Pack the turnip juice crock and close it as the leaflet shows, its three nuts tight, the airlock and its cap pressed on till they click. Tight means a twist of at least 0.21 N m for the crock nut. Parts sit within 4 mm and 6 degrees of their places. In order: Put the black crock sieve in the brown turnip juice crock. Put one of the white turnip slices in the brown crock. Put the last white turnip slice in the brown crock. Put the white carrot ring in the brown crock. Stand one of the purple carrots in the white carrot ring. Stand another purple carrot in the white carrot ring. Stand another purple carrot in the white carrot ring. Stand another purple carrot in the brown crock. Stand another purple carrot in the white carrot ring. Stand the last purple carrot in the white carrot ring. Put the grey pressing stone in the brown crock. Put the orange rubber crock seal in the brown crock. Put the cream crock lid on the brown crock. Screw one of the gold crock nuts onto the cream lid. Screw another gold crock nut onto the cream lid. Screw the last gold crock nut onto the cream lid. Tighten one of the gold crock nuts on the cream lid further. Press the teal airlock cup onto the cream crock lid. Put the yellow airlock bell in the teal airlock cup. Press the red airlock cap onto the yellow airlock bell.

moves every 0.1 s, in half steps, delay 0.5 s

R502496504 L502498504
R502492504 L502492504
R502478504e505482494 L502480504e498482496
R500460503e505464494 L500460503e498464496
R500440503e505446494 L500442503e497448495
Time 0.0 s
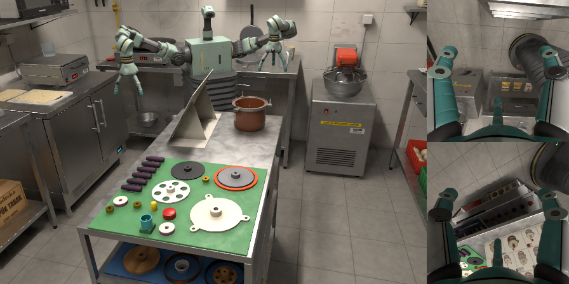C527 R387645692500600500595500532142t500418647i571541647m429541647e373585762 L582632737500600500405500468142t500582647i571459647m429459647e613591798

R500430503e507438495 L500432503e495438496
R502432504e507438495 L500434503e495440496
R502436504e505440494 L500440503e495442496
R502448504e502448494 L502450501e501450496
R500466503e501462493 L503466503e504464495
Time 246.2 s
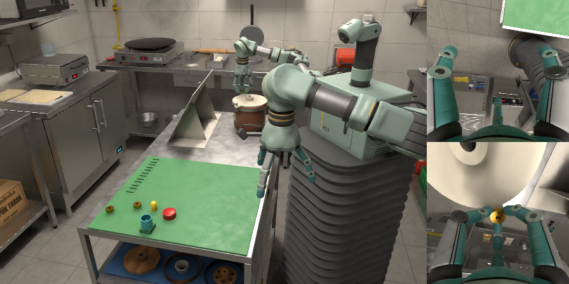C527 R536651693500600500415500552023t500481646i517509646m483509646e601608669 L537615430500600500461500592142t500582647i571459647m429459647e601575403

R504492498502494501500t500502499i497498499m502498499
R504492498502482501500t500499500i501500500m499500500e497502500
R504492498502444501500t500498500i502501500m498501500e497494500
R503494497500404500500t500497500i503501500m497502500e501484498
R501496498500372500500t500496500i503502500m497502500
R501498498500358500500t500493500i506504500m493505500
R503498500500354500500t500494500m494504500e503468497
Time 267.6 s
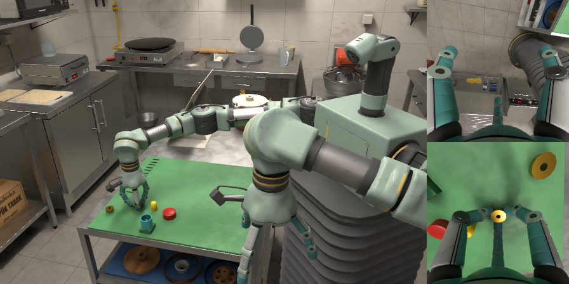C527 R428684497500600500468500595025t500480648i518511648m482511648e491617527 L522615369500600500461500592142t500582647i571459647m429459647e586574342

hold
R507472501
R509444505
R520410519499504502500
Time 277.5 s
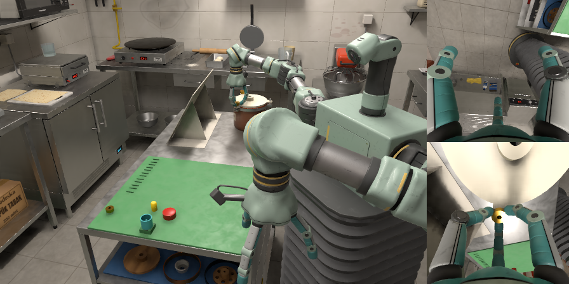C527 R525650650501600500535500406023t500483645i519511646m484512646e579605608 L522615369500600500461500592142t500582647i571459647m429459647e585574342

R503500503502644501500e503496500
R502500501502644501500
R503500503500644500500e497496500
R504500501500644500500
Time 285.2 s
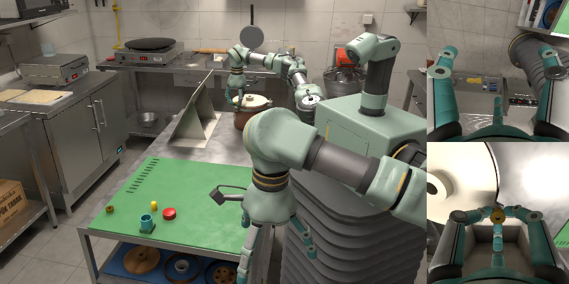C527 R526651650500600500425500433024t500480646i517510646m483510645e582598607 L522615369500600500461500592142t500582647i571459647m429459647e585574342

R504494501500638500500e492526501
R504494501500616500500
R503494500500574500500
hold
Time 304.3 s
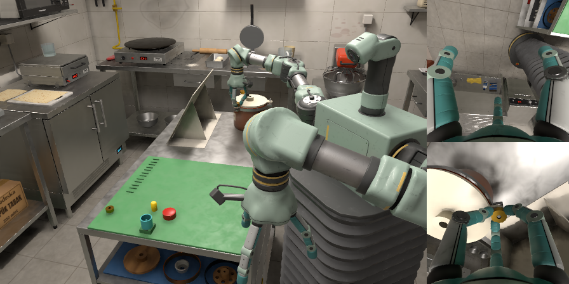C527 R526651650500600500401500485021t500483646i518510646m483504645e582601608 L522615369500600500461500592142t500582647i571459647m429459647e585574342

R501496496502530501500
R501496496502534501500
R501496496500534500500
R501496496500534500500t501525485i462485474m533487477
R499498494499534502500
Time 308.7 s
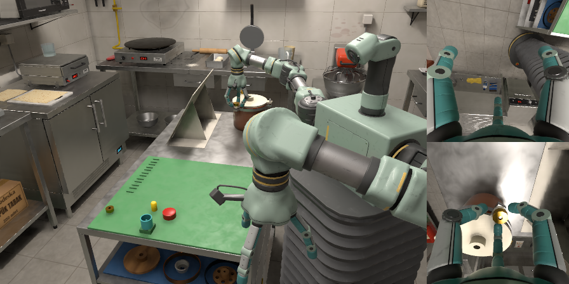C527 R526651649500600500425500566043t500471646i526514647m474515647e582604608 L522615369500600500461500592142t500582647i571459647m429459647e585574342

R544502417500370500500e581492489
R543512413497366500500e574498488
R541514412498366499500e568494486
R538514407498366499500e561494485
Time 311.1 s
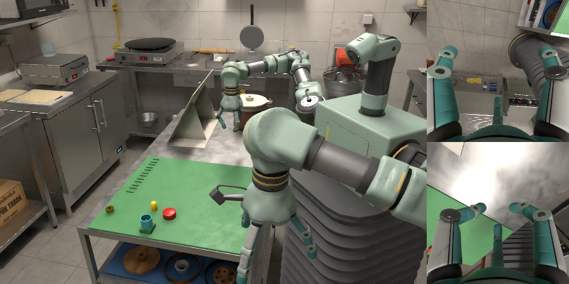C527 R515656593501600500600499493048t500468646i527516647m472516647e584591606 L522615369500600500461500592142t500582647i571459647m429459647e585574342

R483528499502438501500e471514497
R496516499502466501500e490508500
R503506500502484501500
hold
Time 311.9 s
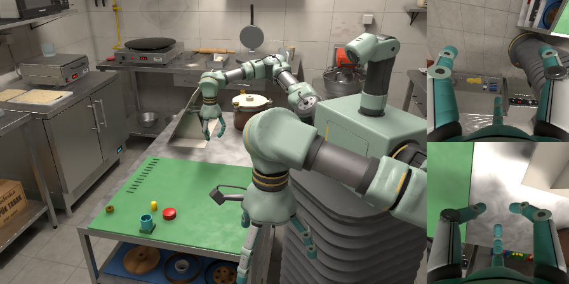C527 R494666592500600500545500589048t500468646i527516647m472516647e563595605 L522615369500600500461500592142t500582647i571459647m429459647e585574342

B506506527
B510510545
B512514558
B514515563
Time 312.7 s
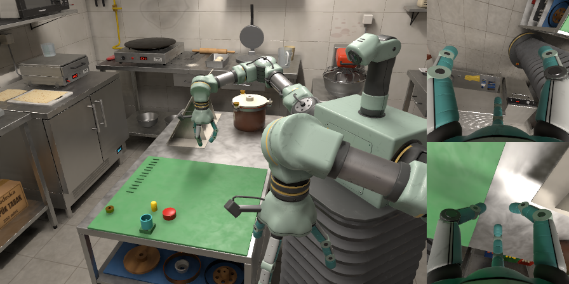C527 R483666578500600500534500594048t500468646i527516647m472516647e553595598 L530615358500600500453500588142t500582647i571459647m429459647e593574338

B502502513
B505503522
B511506541
B515508556
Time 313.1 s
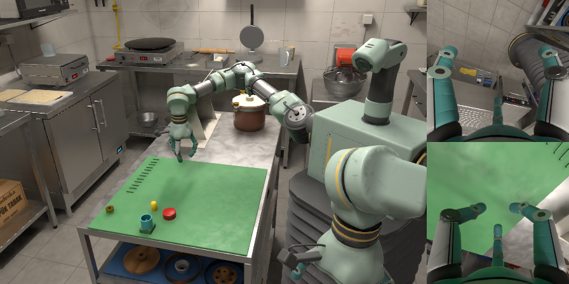C527 R464666546500600501518499598048t500468646i527516647m472516647e529595579 L547616337500600501439499579142t500582647i571459647m429459647e614574329

B517509564
B517509564
B515508557
B511506543
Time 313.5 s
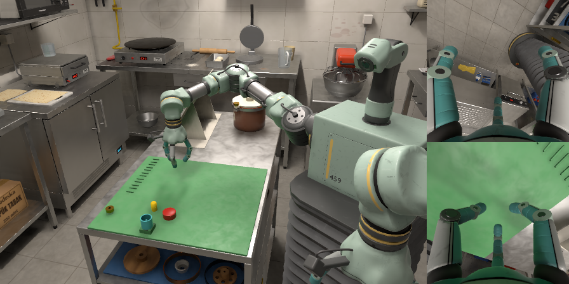C527 R459666537500600500513500599048t500468646i527516647m472516647e522595571 L555614334500600499435500576142t500582647i571459647m429459647e621574327

B506504525
hold
hold
hold
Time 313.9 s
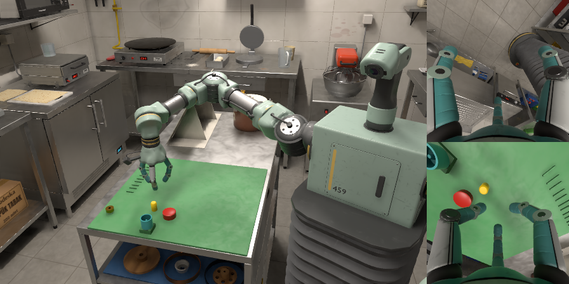C527 R444666499500600501495499600048t500468646i527516647m472516647e501595548 L575616316500600501422500563142t500582647i571459647m429459647e641575324

hold
hold
hold
hold
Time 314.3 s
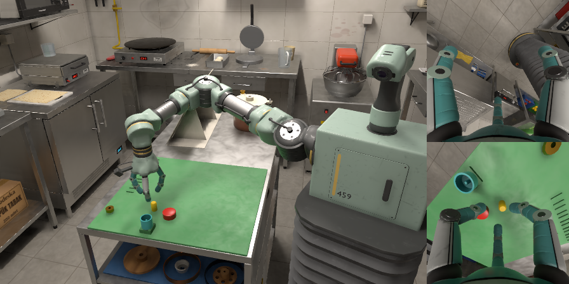C527 R442666488500600500488500599048t500468646i527516647m472516647e493595535 L584615313500600500418500558142t500582647i571459647m429459647e651574324

hold
hold
hold
hold
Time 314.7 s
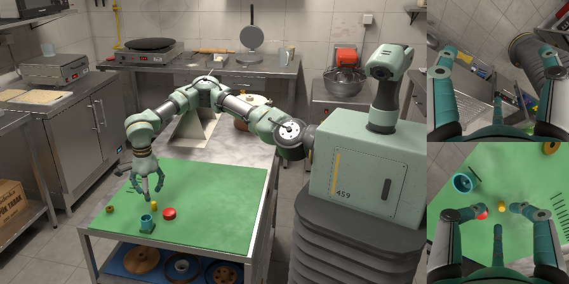C527 R441666488500600500489500599048t500468646i527516647m472516647e493595535 L583615313500600500418500558142t500582647i571459647m429459647e650574324

hold
R483500504
R458504510
R426510512
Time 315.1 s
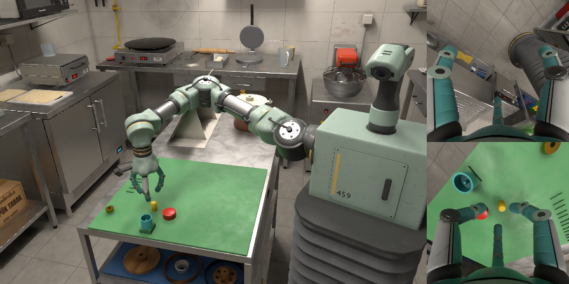C527 R441666488500600500489500599048t500468646i527516647m472516647e493595535 L583615313500600500418500558142t500582647i571459647m429459647e650574324

R400514511
R385518511
R379518515500498500500
R389516515
R402512515
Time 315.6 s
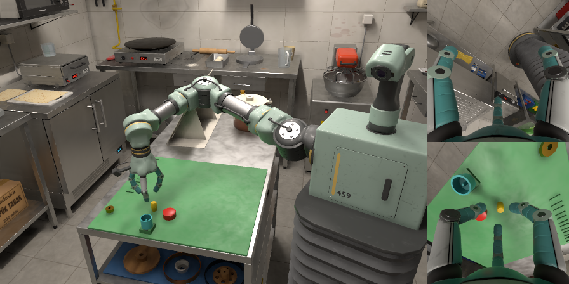C527 R439666488500600500489500599048t500468646i527516647m472516647e492596534 L583615313500600500418500558142t500582647i571459647m429459647e650574324

R426508512
R448504507
R472500503
hold
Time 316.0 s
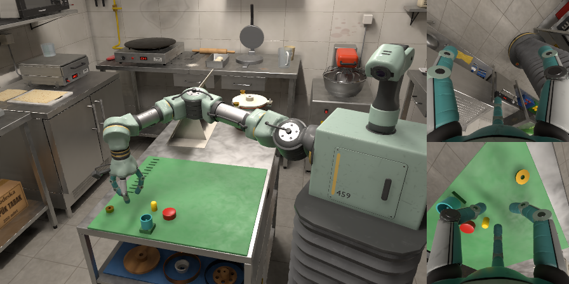C527 R421669490500600500488500599048t500468646i527516647m472516647e482604525 L583615313500600500418500558142t500582647i571459647m429459647e650574324

hold
hold
hold
R502516501
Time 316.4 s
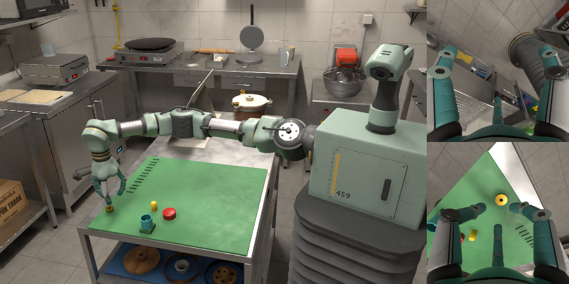C527 R406672492501600499488501599048t500468646i527516647m472516647e474615512 L583615313500600500418500558142t500582647i571459647m429459647e651574324

R502538501
R503554500
R503558500
R503550500
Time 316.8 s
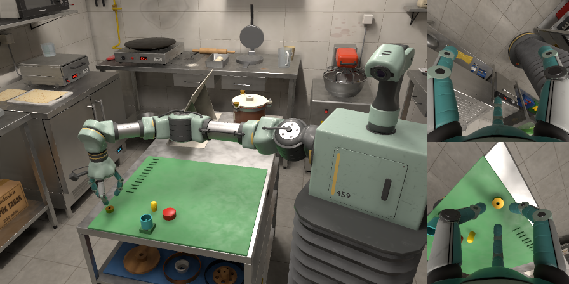C527 R404672492500600500488500599048t500468646i527516647m472516647e473616509 L583615313500600500418500558142t500582647i571459647m429459647e651574324

R504538501
R504520501500500503500
hold
hold
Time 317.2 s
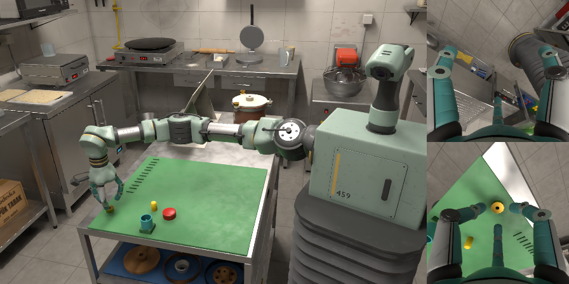C527 R404678492500600500488500599048t500468646i527516647m472516647e473617509 L583615313500600500418500558142t500582647i571459647m429459647e651574324

R504498501500500500500t500504500i496498500m504497500
Rt500511500i490494500m511493500
Rt500511500i490494500
Rt500512500i489494499m512494499
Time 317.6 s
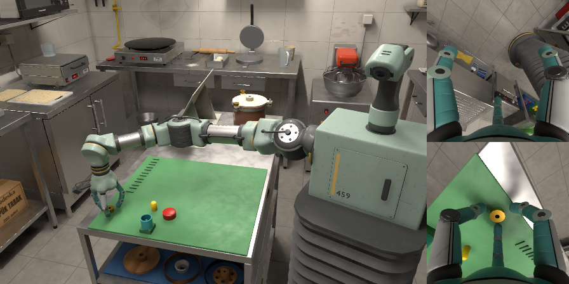C527 R404684492500600500488500599048t500468646i527516647m472516647e473620508 L583615313500600500418500558142t500582647i571459647m429459647e651574324

Rt500505500i495497499m506497499
Rt500501499i499499499m503498498
R503498503t500505497i492495496m508494495
Rt500511495i486492493m514490492
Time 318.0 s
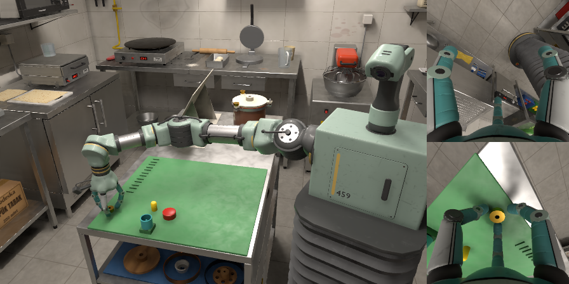C527 R404685492500600500488500599034t500475646i522513647m478512647e473620509 L583615313500600500418500558142t500582647i571459647m429459647e651574324

Rt500514494i483491491m517489491
hold
hold
R506470499m516490491
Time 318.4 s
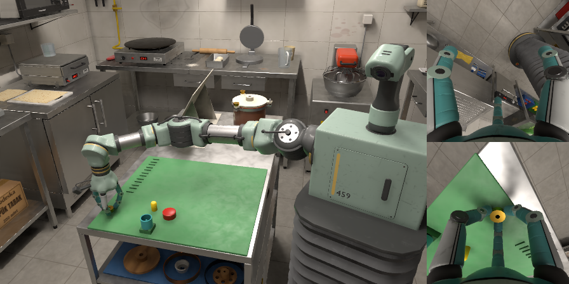C527 R404685492500600500488500599026t500479647i518510647m483511647e473620508 L583615313500600500418500558142t500582647i571459647m429459647e651574324

R507444498500498500500
R513412500500484500500
R520396504500468500500
R533390507500454500500
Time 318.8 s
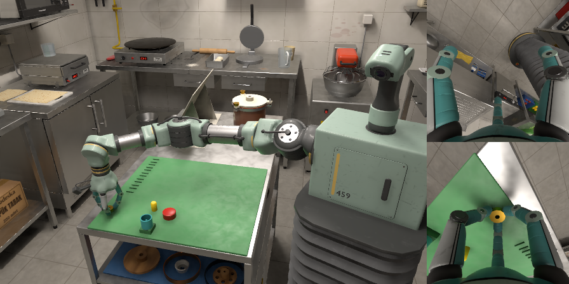C527 R404685492500600500488500599023t500480646i517509646m484510646e473620508 L583615313500600500418500558142t500582647i571459647m429459647e651574324

R548392508500446500500
R563402508500442500500
R576410511500440500500
R588420513500440500500t500513494i484492492m515489492
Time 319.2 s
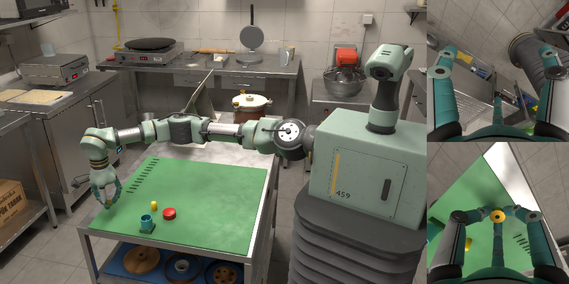C527 R404676492500600500483500599023t500480646i517509646m484510646e473617509 L583615313500600500418500558142t500582647i571459647m429459647e651574324

R598428513500440500500e557448570
R604440513498440499500
R608450514498440499500
R608458514500440497500
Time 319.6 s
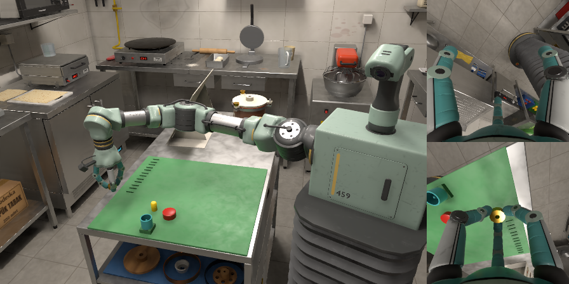C527 R412659493499600500455499589023t500480646i517509646m484510646e477610517 L583615313500600500418500558142t500582647i571459647m429459647e651574324

R609464515500440497500
R611470513500440497500e571470553
R612474515498440499500e576474552
R608480514498444499500e571480546
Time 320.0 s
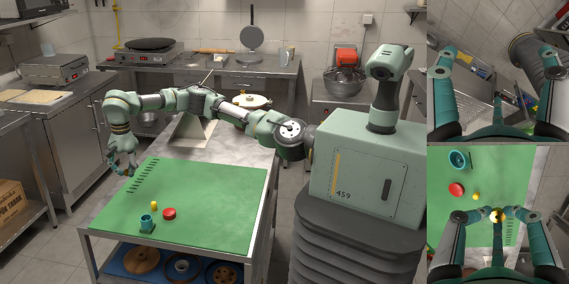C527 R427648495499600500427499569023t500480646i516509646m483509647e486600529 L583615313500600500418500558142t500582647i571459647m429459647e651574324

R601484513500450500500e568484540
R580488509500460500500
R556490507500472500500
R533494504500484497500
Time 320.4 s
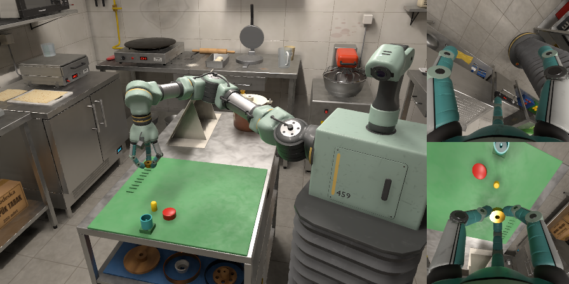C527 R444643498499600500408499540023t500480646i516510646m483509647e498593540 L583615313500600500418500558142t500582647i571459647m429459647e650574324

hold
hold
hold
hold
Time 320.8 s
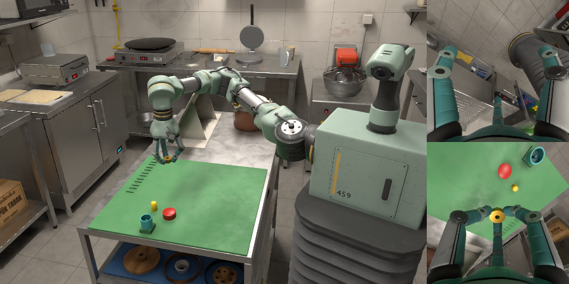C527 R460640500499600500401499513023t500480646i516510646m483509647e510591548 L583615313500600500418500558142t500582647i571459647m429459647e650574324

hold
B498499496
B492495485
B483490469
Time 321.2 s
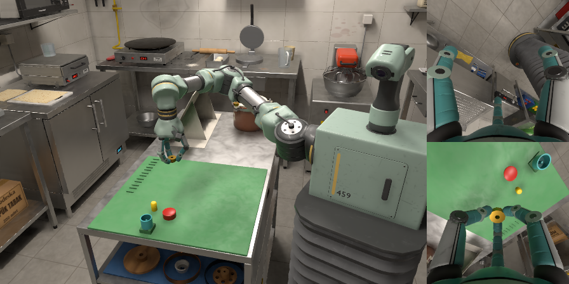C527 R462640500500600500400500509023t500480646i516510646m483509647e513590549 L583615313500600500418500558142t500582647i571459647m429459647e650574324

R502498510 B474486453
B466483440
B461480431
B459479428
B460479429
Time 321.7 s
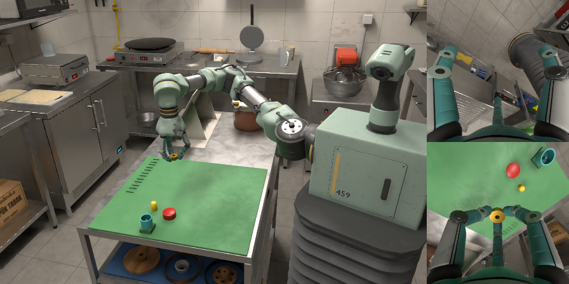C527 R464640505500600501401500511023t500480646i516510646m483509647e515590552 L580616315500600501420499560142t500582647i571459647m429459647e648574325

B463481434
B469484443
B476488457
B485492473
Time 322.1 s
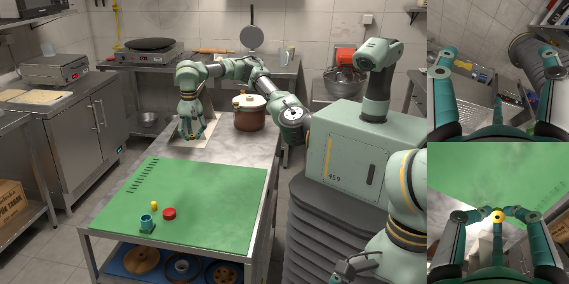C527 R479640547500600500404500529023t500480646i516510646m483509647e536590579 L560615339500600500432500573142t500582647i571459647m429459647e631574334

B493495487
B496494487
Ri486491492m516490491 B493487475
B487478458
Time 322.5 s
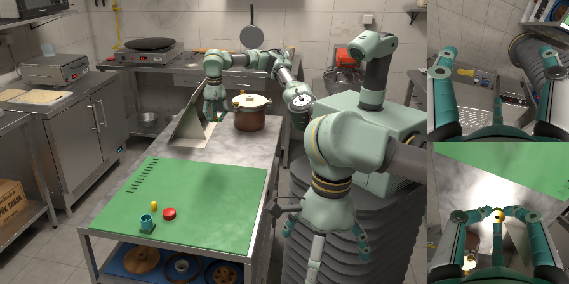C527 R502640584500600500411500545023t500480646i516510646m483509647e564590607 L544615365500600500446500584142t500582647i571459647m429459647e612574348

B481470445
B477464435
B475461429
B474462427
